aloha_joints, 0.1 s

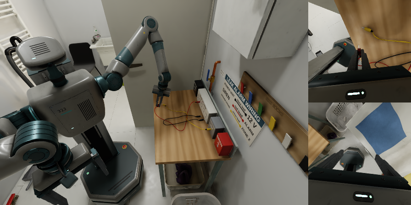R joints 115 30 -89 108 -65 95 -100, 512 -101 348, 0 0 -100, 0 -100 0, 128. L joints 20 125 -72 137 100 -41 136, 157 515 76, -15 -18 -97, 77 59 -22, 12. Torso joints 622. Base. Camera 816 -8 848, -60 44 -66, 65 76 -8
[0.356, 2.175, -1.248, 2.398, 1.749, -0.711, 2.382, 0.09, 2.011, 0.523, -1.561, 1.890, -1.136, 1.665, -1.751, 1.00, 0.622, 0.000, 0.000, 0.000]

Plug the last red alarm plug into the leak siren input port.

[0.318, 2.101, -1.128, 2.453, 1.744, -0.760, 2.548, 0.00, 2.011, 0.522, -1.561, 1.889, -1.136, 1.666, -1.751, 1.00, 0.622, 0.000, 0.000, 0.000]
